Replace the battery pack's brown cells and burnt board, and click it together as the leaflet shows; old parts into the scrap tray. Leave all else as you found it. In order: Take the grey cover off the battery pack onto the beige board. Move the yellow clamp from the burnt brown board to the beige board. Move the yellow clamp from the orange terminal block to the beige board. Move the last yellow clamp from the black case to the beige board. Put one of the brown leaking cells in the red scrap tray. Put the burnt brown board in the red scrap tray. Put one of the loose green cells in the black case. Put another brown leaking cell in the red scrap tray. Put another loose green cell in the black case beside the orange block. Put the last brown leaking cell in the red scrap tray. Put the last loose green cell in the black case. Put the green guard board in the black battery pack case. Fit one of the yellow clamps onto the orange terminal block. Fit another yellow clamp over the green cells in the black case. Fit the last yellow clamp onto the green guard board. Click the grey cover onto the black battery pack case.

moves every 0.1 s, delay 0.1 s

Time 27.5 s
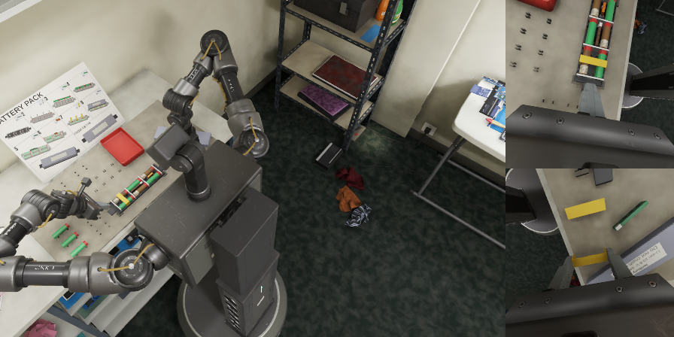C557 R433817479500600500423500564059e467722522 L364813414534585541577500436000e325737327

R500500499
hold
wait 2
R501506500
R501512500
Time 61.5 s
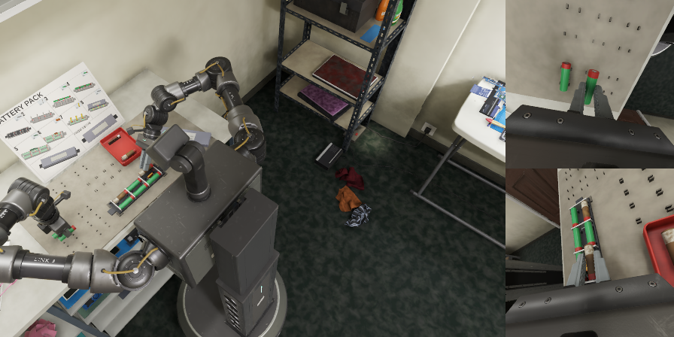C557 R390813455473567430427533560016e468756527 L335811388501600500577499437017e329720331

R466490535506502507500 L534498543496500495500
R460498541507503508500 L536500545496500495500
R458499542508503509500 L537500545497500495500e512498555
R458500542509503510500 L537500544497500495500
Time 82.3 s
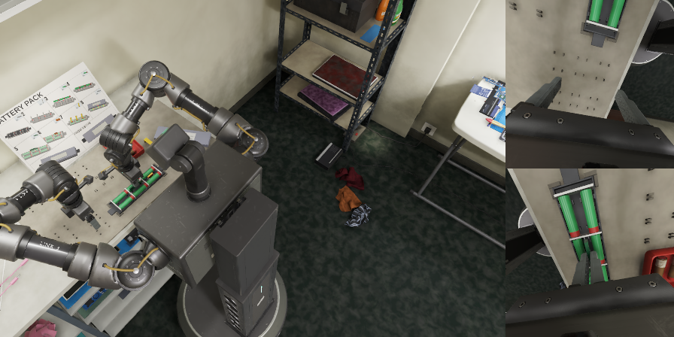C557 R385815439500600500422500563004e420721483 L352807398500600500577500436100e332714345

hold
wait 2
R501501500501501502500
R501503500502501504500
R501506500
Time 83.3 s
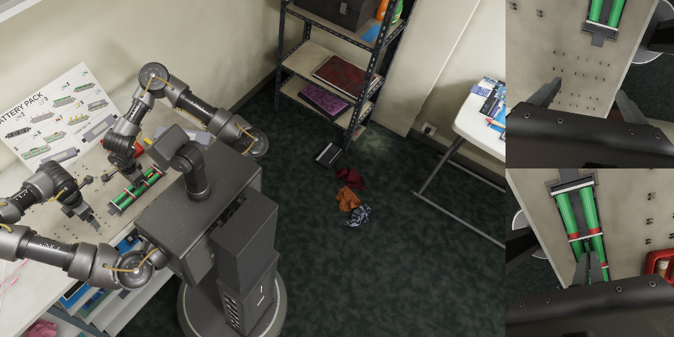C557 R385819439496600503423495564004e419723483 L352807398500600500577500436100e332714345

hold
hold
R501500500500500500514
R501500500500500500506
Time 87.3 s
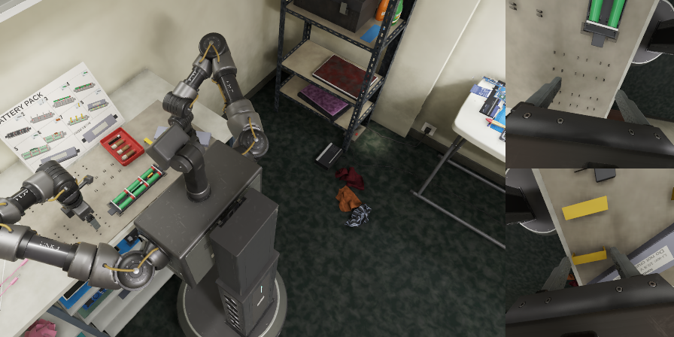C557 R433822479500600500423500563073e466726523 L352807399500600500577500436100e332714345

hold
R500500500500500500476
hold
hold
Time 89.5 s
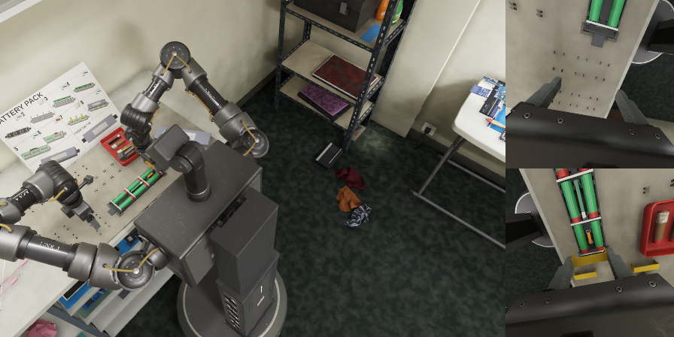C557 R398811454501600500423500563059e432717497 L352807398500600500577500436100e332714345

R496515498
R500510500
hold
hold
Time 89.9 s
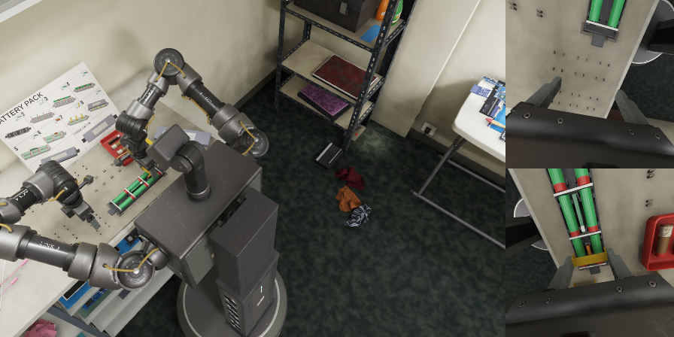C557 R396815453500600500423500563059e431720497 L352807399500600500577500436100e332714345

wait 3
R500500500
hold
hold
R500503500
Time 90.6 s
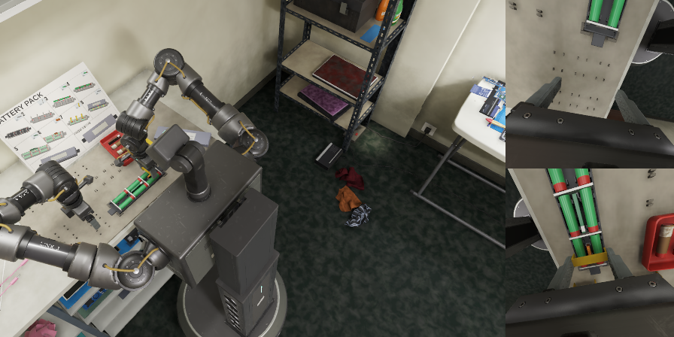C557 R396815453500600500423500563059e431720497 L352807398500600500577500436100e332714345

R501507500
R501510500501500499500
R500511500
R500511500
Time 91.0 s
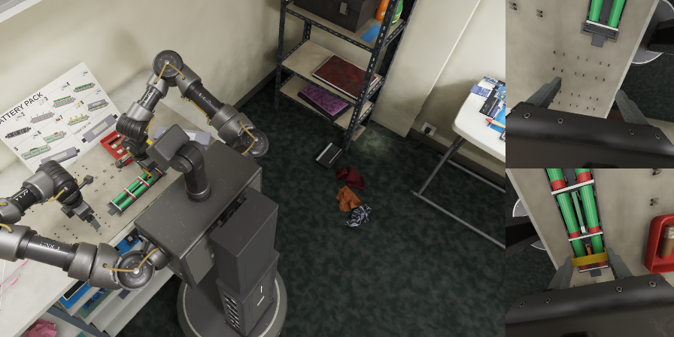C557 R396819453501600501423500563059e429723496 L352807398500600500577500436100e332714345

R500512500
R501511500
R500509500e498504500
Re499501500
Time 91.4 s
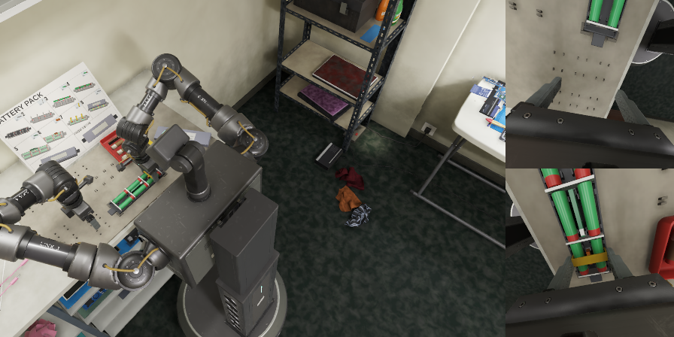C557 R396822453501600501423500564059e428725496 L352806398500600500577501436100e332714345

R500505500500500500500
hold
hold
hold
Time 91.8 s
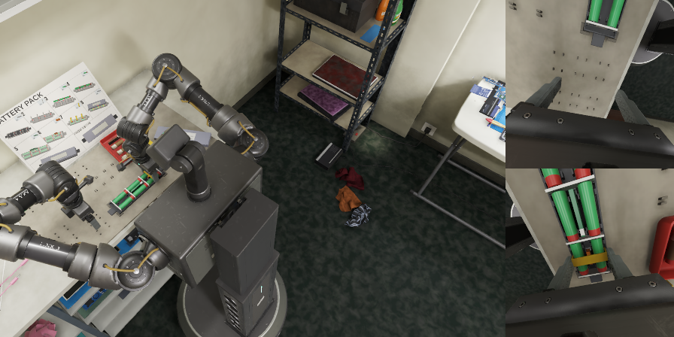C557 R396822453500600501423500564059e428725496 L352806398500600500577501436100e332714345

R500503500
R500501500
R500499500
R500498500
R500497500
hold
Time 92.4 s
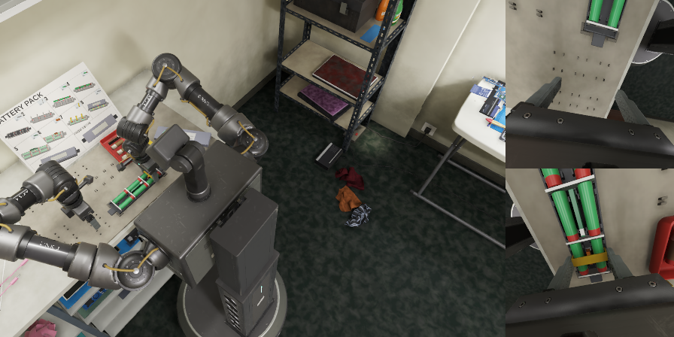C557 R396822453501600500423500563059e428725496 L352807398500600500577500436100e332714345

hold
hold
hold
R500501500
R500503500500500500514
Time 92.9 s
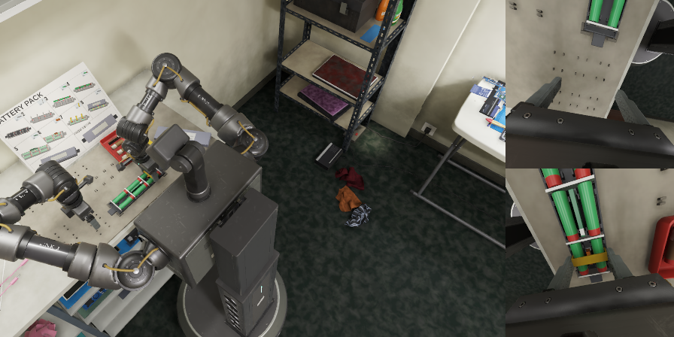C557 R396822453501600501423500563059e428725496 L352806398500600500577500436100e332714345

R500503500500500500510
hold
hold
hold
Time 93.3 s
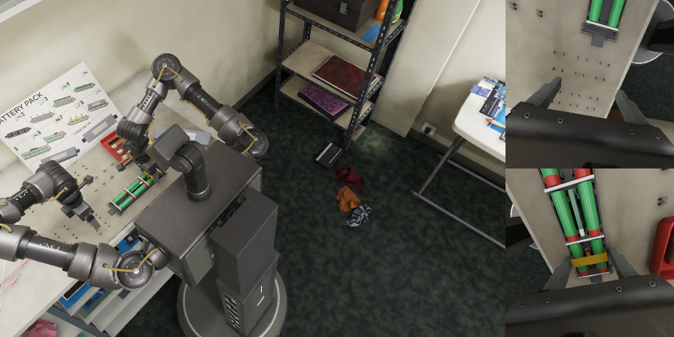C557 R396822453501600501423500563069e428725496 L352807398500600500577500436100e332714345

R501500500
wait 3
R500494500
R500486500
R500475502
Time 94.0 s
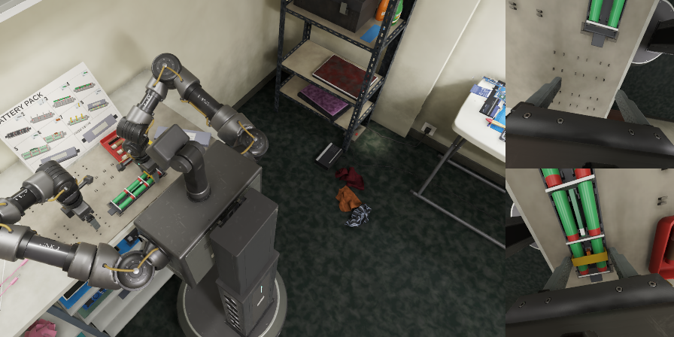C557 R396820453501600501423500563069e429724496 L352807398500600500577500436100e332714345

R499469506500500500505
R497473519
R494482532e519487513
R493492544e521493518
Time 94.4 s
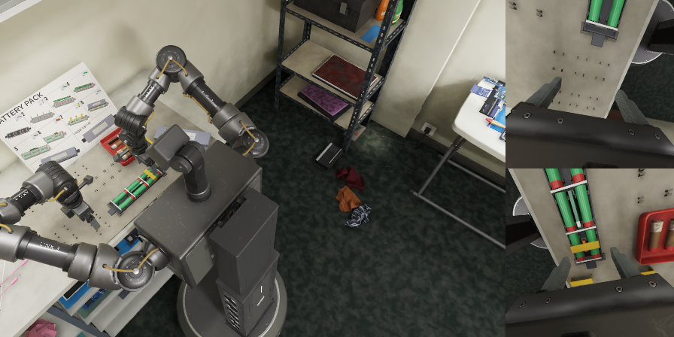C557 R395810459501600501423500563074e435717499 L352806398500600500577501436100e332714345

R491497550e520499519
R491500553e519502518
R491501553
R492504550500500501500
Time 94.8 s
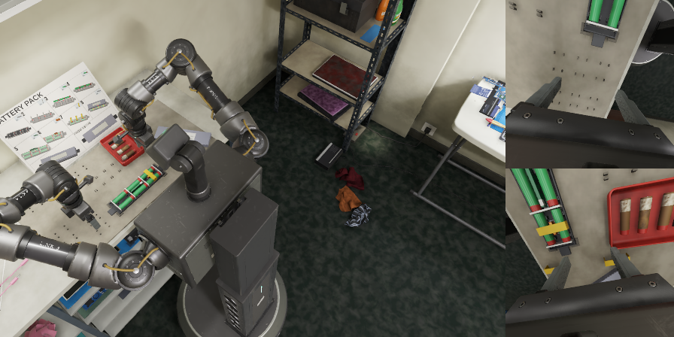C557 R392810479501600500423501563074e442717506 L352807398500600500577500436100e332714345

R493508544
R495511532
R497511518
R498507507
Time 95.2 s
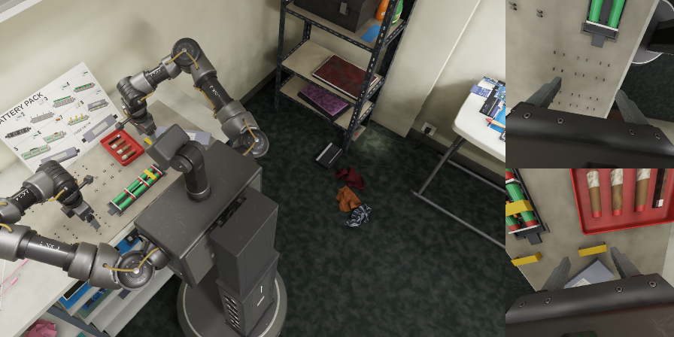C557 R390813493500600500423501563074e445721510 L352807399500600500577500436100e332714345

hold
R500500500
hold
hold
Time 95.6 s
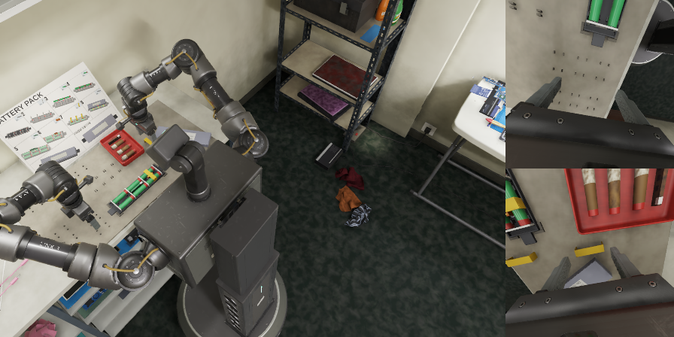C557 R390814493500600500423500563074e445721510 L352806398500600500577500436100e332714345

R500505500
R500510499
R500515499
R500518499
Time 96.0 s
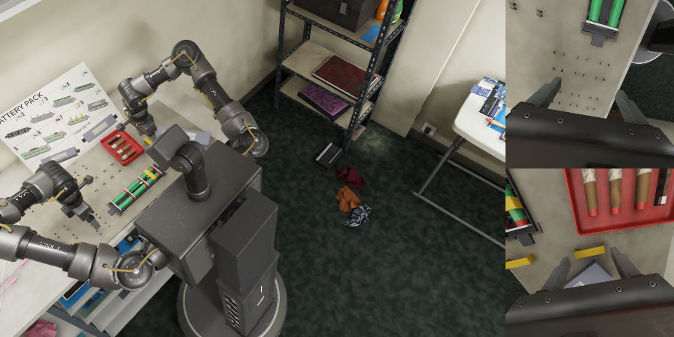C557 R390817493500600500423500563074e444723510 L352807398500600500577500436100e332714345

R500517500
R500513500
R500507500
R500502500
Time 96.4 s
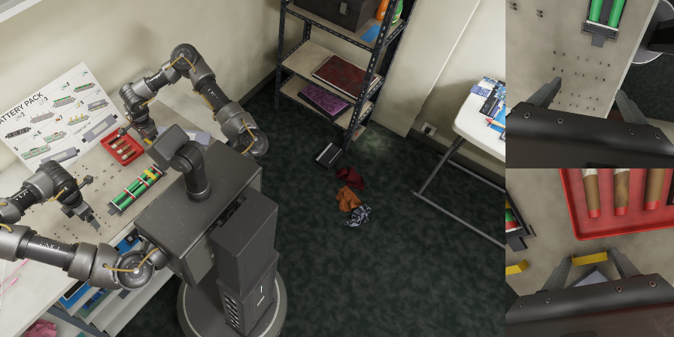C557 R390823493500600500423500563074e443727511 L352807398500600500577500436100e332714345

hold
R500499500500500500476
hold
R500500500
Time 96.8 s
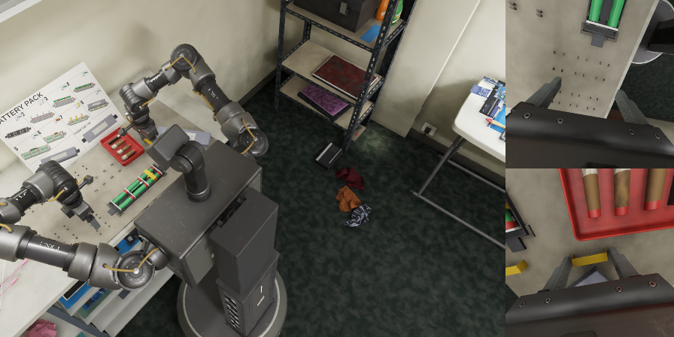C557 R390823493500600500423500563059e443727511 L352807398500600500577500436100e332714345

hold
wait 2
R500493500e501492498
R500485499
R499473497
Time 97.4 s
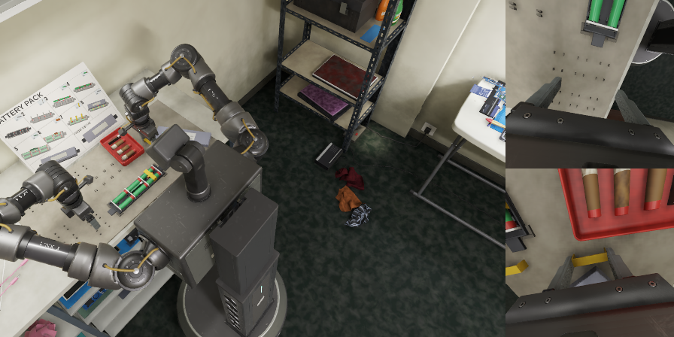C557 R390821493500600500423500563059e443725510 L352807399500600500577500436100e332714345

R499468492
R496472479
R493483465
R490493454
